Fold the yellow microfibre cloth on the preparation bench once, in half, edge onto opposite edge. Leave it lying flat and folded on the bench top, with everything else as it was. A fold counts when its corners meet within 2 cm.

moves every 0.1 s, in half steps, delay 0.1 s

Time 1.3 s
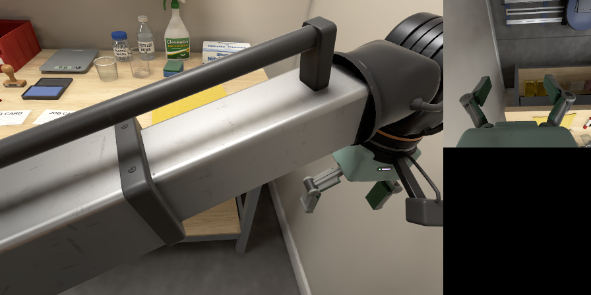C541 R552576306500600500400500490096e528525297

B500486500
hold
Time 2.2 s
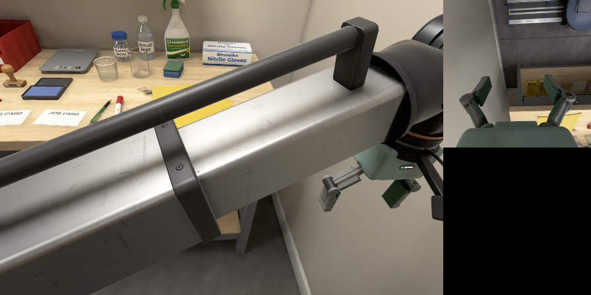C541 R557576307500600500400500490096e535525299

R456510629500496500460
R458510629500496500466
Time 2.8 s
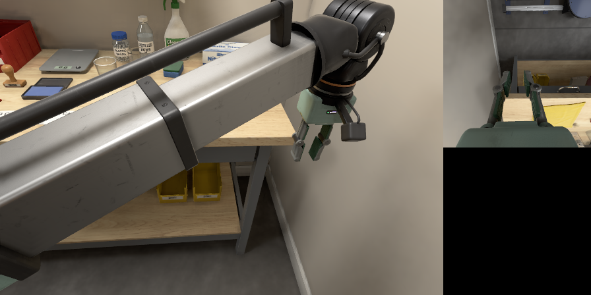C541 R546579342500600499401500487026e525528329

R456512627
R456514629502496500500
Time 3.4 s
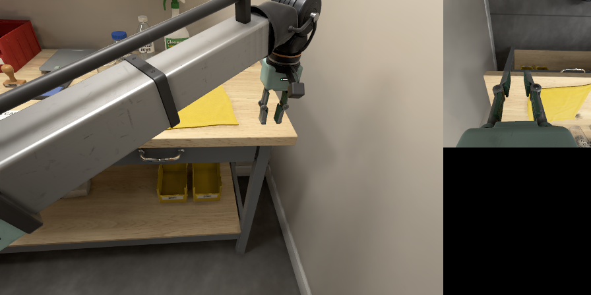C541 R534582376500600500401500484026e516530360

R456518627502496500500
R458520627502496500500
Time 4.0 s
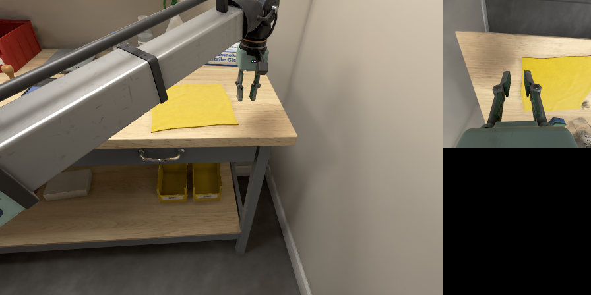C541 R523587407500600500402500481026e507535391

R462540619502496500500
R468544594
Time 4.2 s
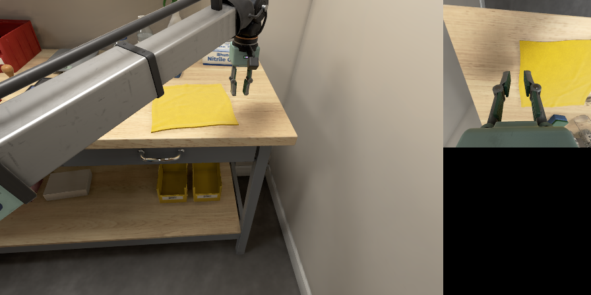C541 R518590422500600499402500479026e504537402

R478542566
R488530533
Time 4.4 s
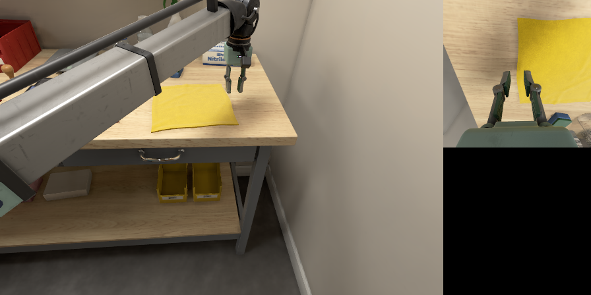C541 R515594431500600500402500478026e501540411

hold
hold
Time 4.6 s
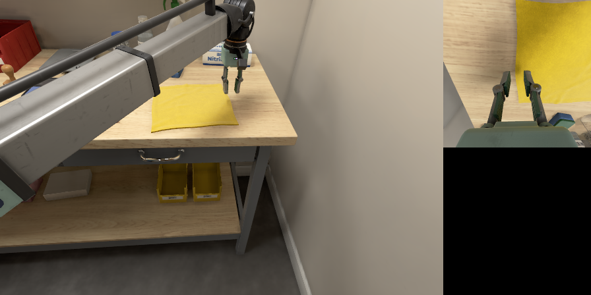C541 R514598435500600500402500478026e500543414

hold
hold
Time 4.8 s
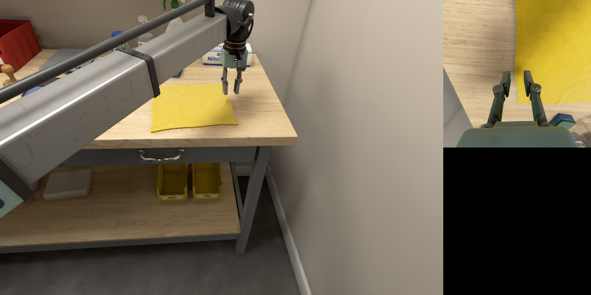C541 R513598435500600500402500478026e500544414

R500532502
R500560504
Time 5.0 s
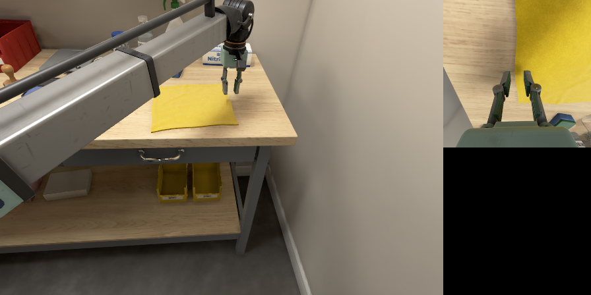C541 R513598435500600500402500478026e500544414

R498568504
R498550502
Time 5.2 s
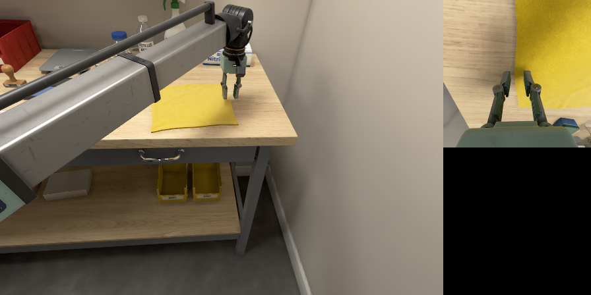C541 R513604436500600500402500478026e500548414

R500526500
R500510500
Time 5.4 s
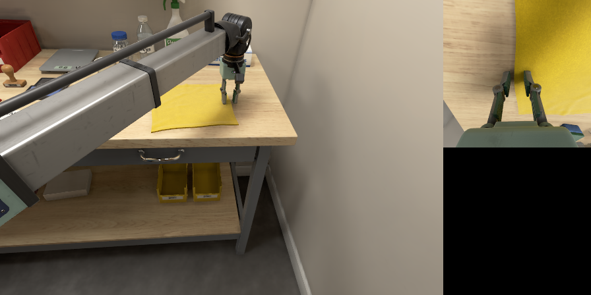C541 R513608436500600500402500478026e500553415

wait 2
R500506500498500500474
hold
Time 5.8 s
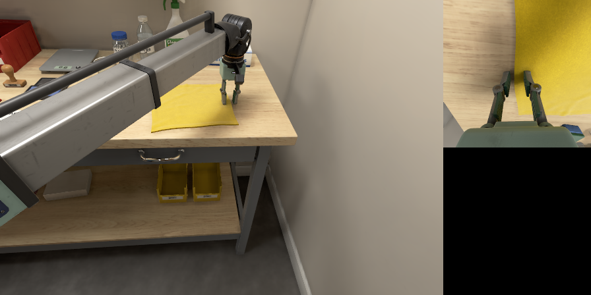C541 R513608436500600500402500478026e500553415

hold
hold
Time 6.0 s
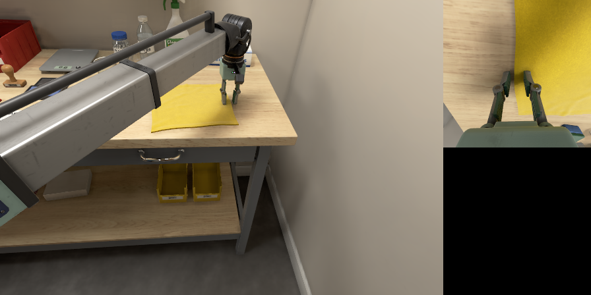C541 R513608436500600500402500478026e500553415

hold
hold
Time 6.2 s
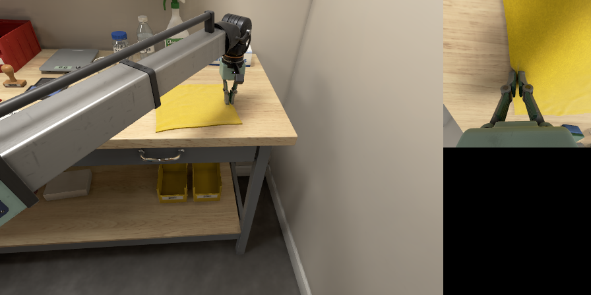C541 R513608436500600500402500478003e500553415

R500502500503498490500
R496492500506498476500
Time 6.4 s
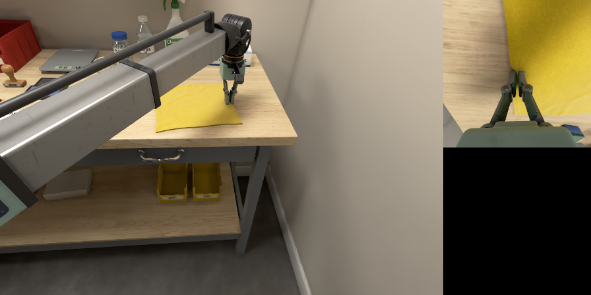C541 R513608436500600500402500478003e500553415

R492486499509500461500
R488482497509500455500
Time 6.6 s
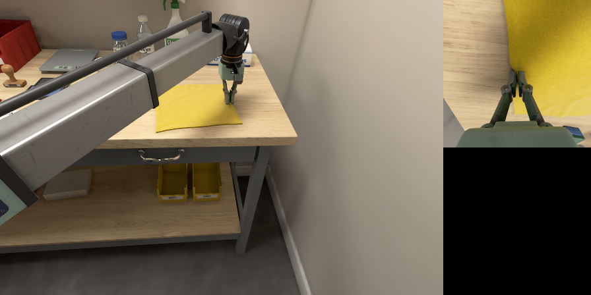C541 R513608436505600501403505477003e497553414

R484482495511500453500
R480484495511500453500
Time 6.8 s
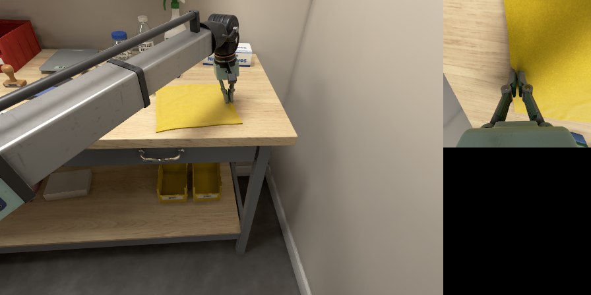C541 R512607436515599503404515478003e489553412

R476488494511500453500
R470492494511500453500
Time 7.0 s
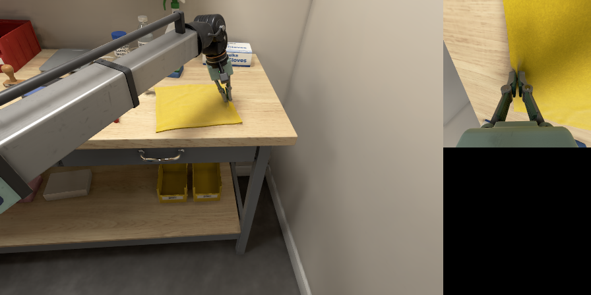C541 R510605435532595507408533479003e480553409

R465498492511500451500
R461502493511500451500
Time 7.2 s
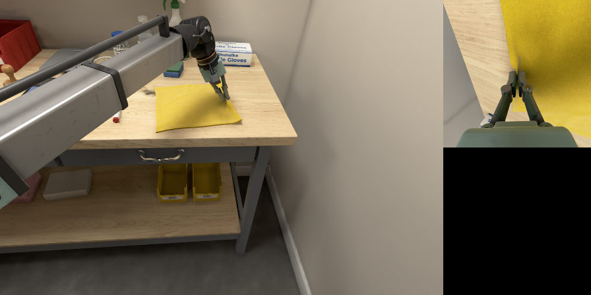C541 R508604435545589510413546480003e471555406

R455504491509500453500
R449504489509500455500
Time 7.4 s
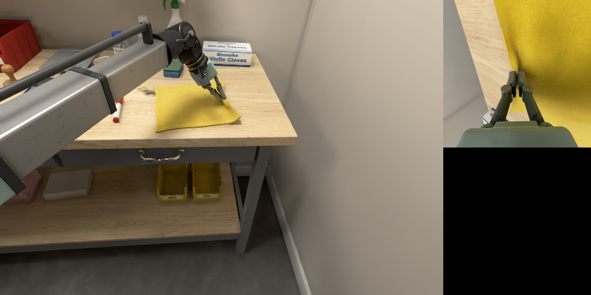C541 R504605434557581513421559482003e461560404

R437504486509500457500
R425504483509500459500
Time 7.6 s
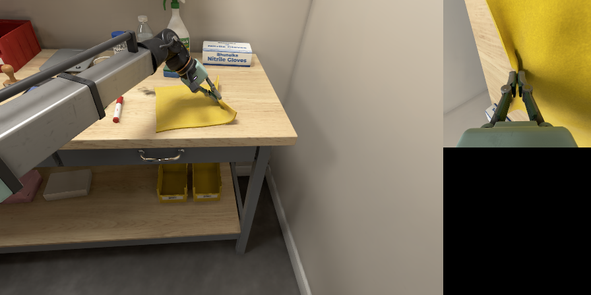C541 R501605433565574515428567483003e452564401

R431502485508500469500
R457502491
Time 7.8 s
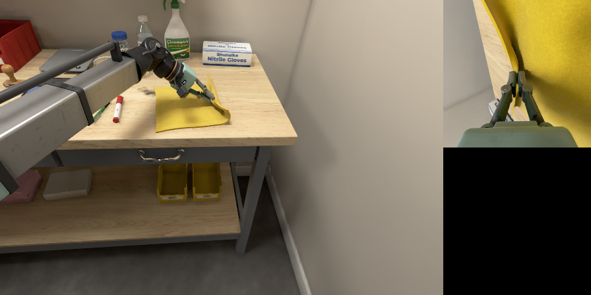C541 R494605431576562517439578486003e442569398

R484500497502500494500
hold
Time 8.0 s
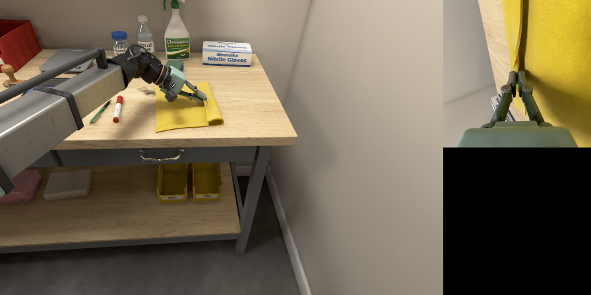C541 R488605430580556519445583488003e436572396

hold
hold
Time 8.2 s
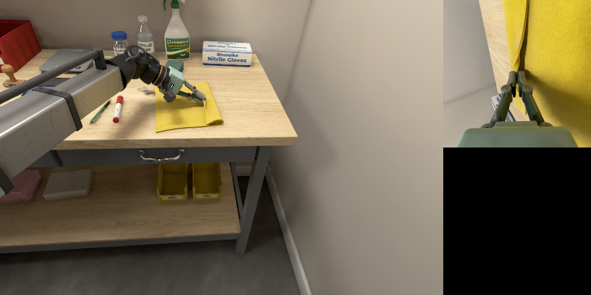C541 R488605430581556519445583488003e435572396

hold
R467486492
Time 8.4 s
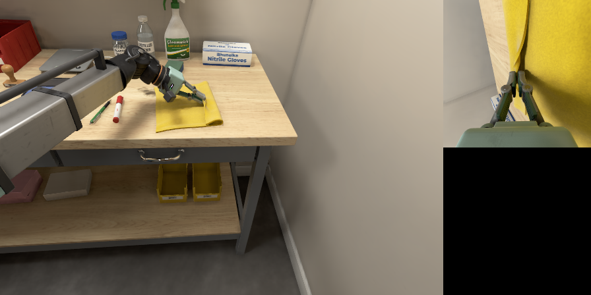C541 R488605430581556519445583488003e435572396

R433472484
R404466476500500500500
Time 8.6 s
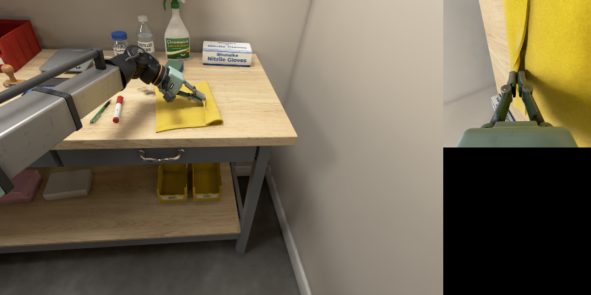C541 R488605430581556519445583488003e434572395

R398470475498500504500
R398486477497500514500
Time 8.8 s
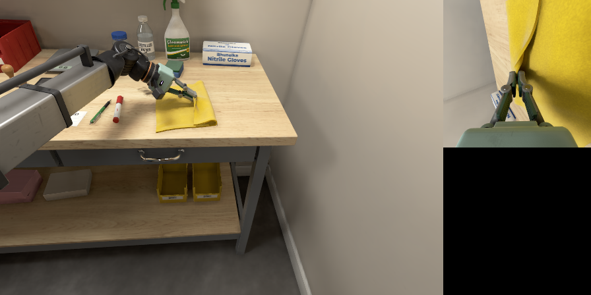C541 R479602428581556519445583487003e427569393

R400500477494500524500
R410512478492500535500
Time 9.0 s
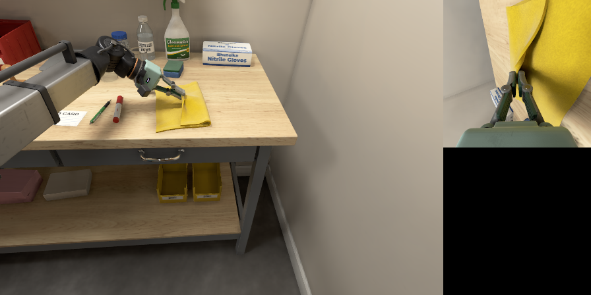C541 R472600426580557519444582487003e420566391

R423518481491500541500
R441524486491500545500
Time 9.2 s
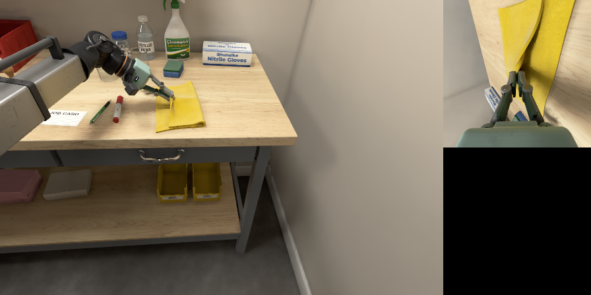C541 R463600424575564517438577486003e415563389

R457526491489500543500
R476516496492500531500
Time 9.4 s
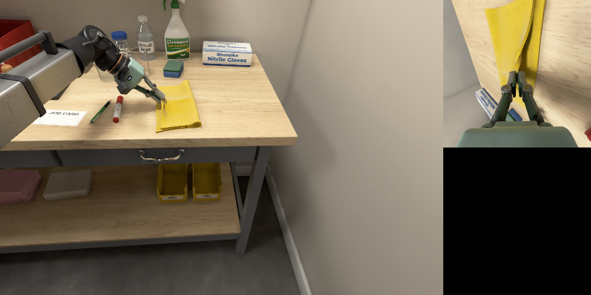C541 R455602422564575515427566483003e414561389

hold
hold
